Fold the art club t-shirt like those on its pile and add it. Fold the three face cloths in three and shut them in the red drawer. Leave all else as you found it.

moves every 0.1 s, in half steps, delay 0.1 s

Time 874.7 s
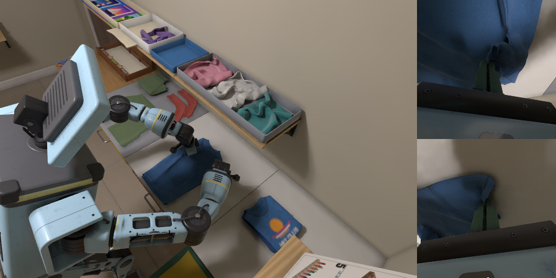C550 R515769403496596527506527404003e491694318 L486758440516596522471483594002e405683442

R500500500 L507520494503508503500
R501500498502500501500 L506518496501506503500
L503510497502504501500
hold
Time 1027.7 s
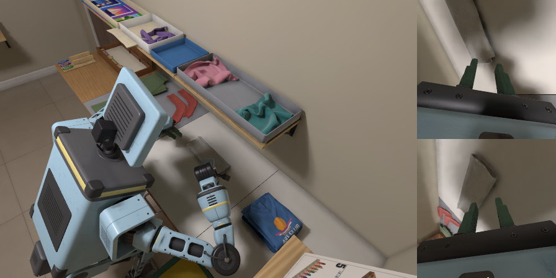C550 R508742405515580559495560420034e517722301 L465742457560580504420559512034e378729501

R494490501497496493500 L496490499506504502500
R489480502496492488500 L493478500513508502500
R482466505494488480500 L489464498521512501500
R478456507493486474500 L488456497527514503500
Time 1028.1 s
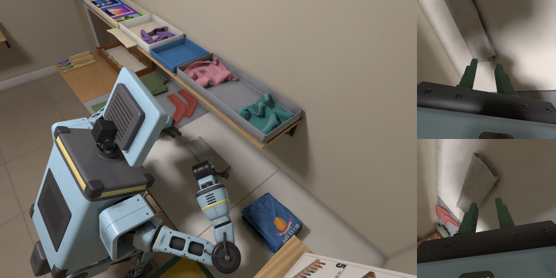C550 R507740405517580558500558419034e518721303 L464740457560580506420558517034e379727501

R476450508492484471500 L486452496529516502500
R475450510490482472500e511460545 L486452496529516502500
R476450511490484472500 L488450497529516502500
R481450511492484471500 L487450498529518502500
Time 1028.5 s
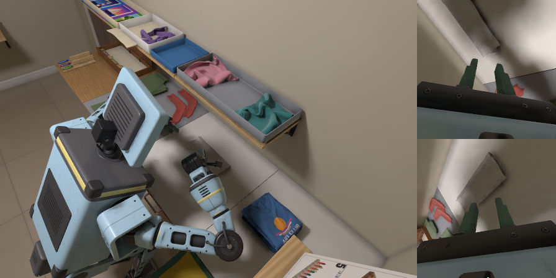C550 R501730407526579555521551417034e520714312 L461730456560579515423551537034e383718501

R479450510492484471500 L487452498528518504500e506442499
R477450509491484473500 L487452498528516504500e499428497
R476450511491484473500 L487450498529516502500e492426497
R476450511491484473500 L485450497529516502500
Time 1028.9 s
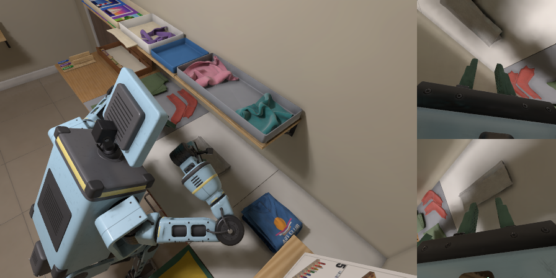C550 R497719409536576554541539418034e521705322 L459719456560576525428539557034e384706501

R475452510491482473500 L486450496529516502500e493440493
R477454509491484473500e488444526 L489450495527516503500e485434493
R481462507494488477500e487444516 L491458496522512503500e487444491
R486472507495490482500e489456510 L492470497516510501500e488462492
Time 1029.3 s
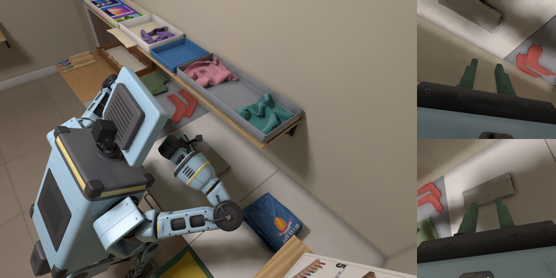C550 R492709411545571555558524422034e519695330 L456708455562571533435524572034e382692499

R492484505 L497484498509506501500e493480496
hold
hold
hold
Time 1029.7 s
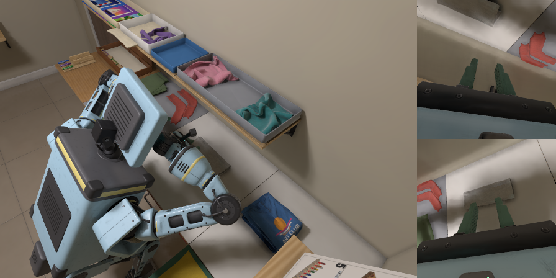C550 R490705412548569555563517424034e518689331 L455704454563569536438517577034e381686498

hold
B502504500
B505511500
L499500504 B508518500
B511524501
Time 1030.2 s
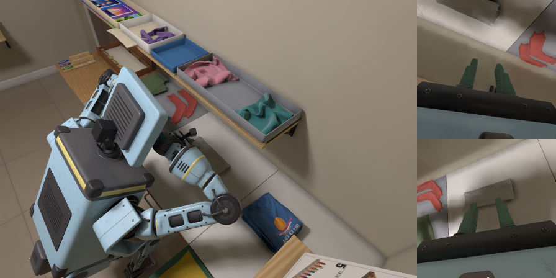C550 R489705413547569555563518424034e517689333 L454704456563569536438517577034e380686500

B513529501
B514532501
B515533500
B514532500
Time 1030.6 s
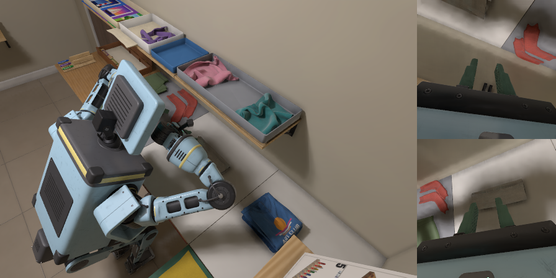C550 R486705427547569555563517424034e514689346 L451704469563569536438517576034e377686513

B513528501
B511524501
B508518500
B504511500
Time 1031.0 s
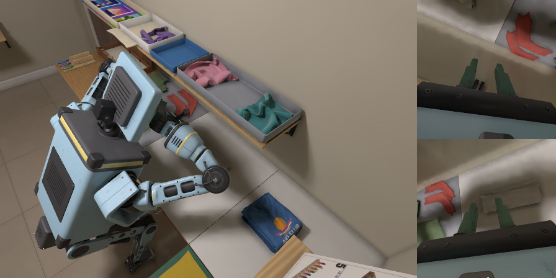C550 R482705441547569555563517424034e510689360 L447704483563569536438517576034e373686526

hold
hold
R502500497
hold
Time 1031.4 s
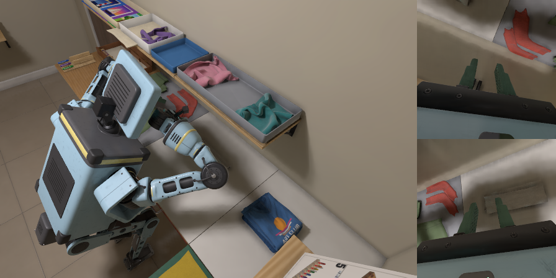C550 R481705443547569555563517424034e509689363 L446704486563569536438517576034e372687529

hold
hold
hold
R500498500 L500498500
R500492500e501498503 L500492500e503500499
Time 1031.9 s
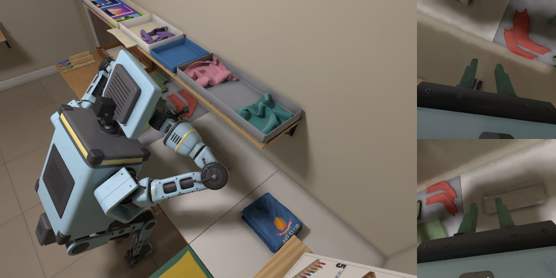C550 R481705443547569555563517424034e509689363 L446704486563569536438517576034e372686529

R498482499e499494504 L498484499e506496499
R498474499e498486503 L498474499e504486498
R500466500e498478503 L500464500e504478498
R500456500e496470502 L500456500e503472495
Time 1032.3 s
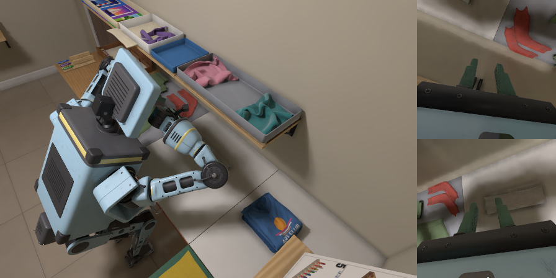C550 R481701443547569555563517424034e509687363 L446700486563569536438517576034e372685529

R500452500501500498500e494466501 L500452500501500498500e503468495
R500456500e496466499 L500456500e501466496
R500454500e496464499 L500454500e499462494
R500460500e496466499 L500460500e498466496
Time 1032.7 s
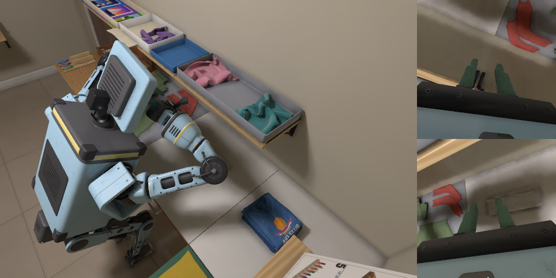C550 R481691443548568556563517425034e508680364 L445690486564568536438517576034e373678528

R500462500e497466498 L500462500e498468496
R500462500e497466498 L500462500e498466496
R500460500e497464498 L500460500e498464496
R500456500e495460497 L500456500e498460496
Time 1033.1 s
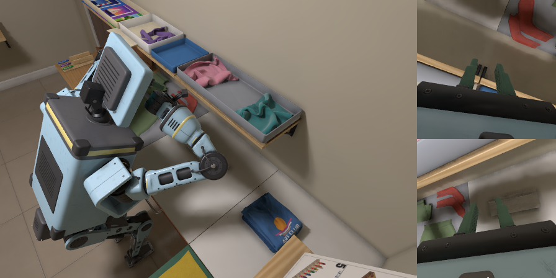C550 R481681443548568555563517425034e507671363 L445680485564568536438517576034e372669527

R500450500e495456497 L498450499e496456495
R498452499e495456497 L498452499e496456495
R498452499e493456496 L500452500e496458495
R500456500e494458494 L500458500e493460496
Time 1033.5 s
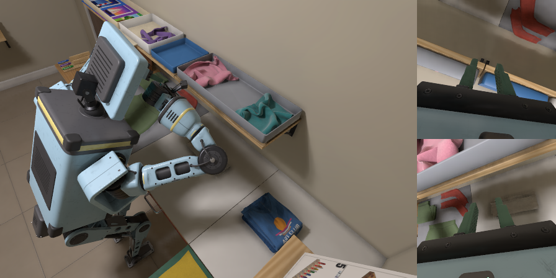C550 R481672443548568556563517425034e506663363 L445671485564568536438517576034e372661526

R500458500501500498500e494460494 L500458500501500498500e492458495
R500454500e493456493 L500454500e492456495
R498454499e491454492 L498452499e490454493
R498458499e492458490 L498458499e490456493
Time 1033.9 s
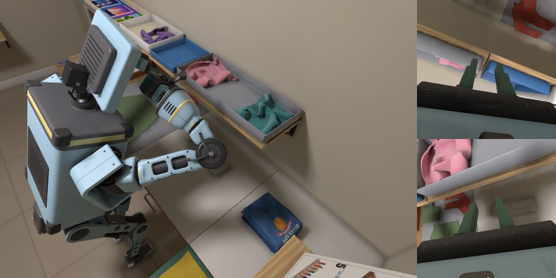C550 R481662443548567556564517425034e504654361 L445661485564567537438517576034e370652525

R500464500e491464492 L500464500e490464493
R500460500e489460491 L500460500e489462491
R500456500e487456487 L500456500e486456488
R500460500e485458486 L500458500e483458489
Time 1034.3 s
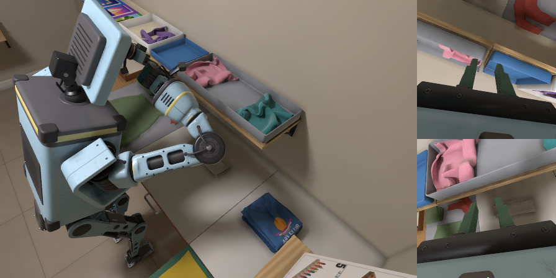C550 R480653443548567556564517425034e502645359 L445652485564567537438517577034e368643523

R500466500e484460485 L500464500e482462488
R502472501e483464482 L502474501e480466487
R502482501499500502500e485474483 L502484501499500502500e482476488
R503496502e489492491 L503496502e491492492
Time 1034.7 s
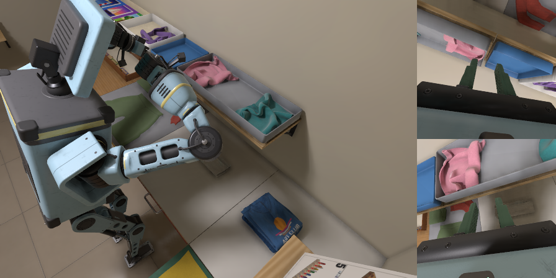C550 R481645443548567556564517425034e499636356 L445644485564567537438517576034e364635521

R503504502499500502500e498504499 L503504502499500502500e499504497
hold
R500496500 L500496500
hold
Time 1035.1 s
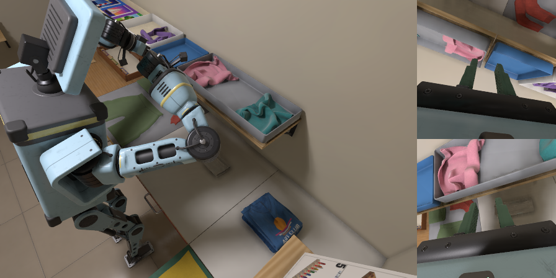C550 R481646443547569555563517424034e498636355 L446645486563569536438517576034e363635520

hold
R511498509 L512498508
R523500523 L530500517
R535502537502498501500 L546504525498502499500
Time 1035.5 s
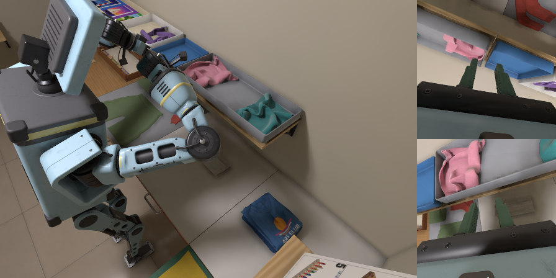C550 R482645444547569555563517424034e498636355 L447644486563568536438517576034e363634520

R544502546 L556504532
R548502551502498501500 L561504535499502497500
R550498552 L562504536499502497500
R552498551503498499500 L563504539499502497500
